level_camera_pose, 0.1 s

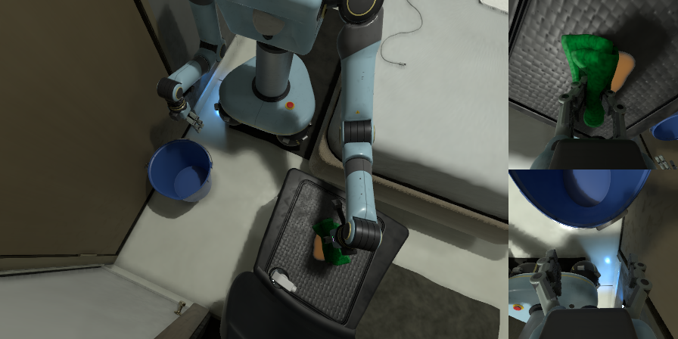R -281 905 525, 0 100 0, -93 0 38, 104. L 261 806 42, 1 100 0, -99 1 -15, 13. Camera 1263, 1 94 33, 100 -1 0
R430726381500600500407500538104 L565701260501600500401501485013

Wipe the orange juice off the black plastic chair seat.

R430726381500600501407500538104 L558703259500600500401501485007
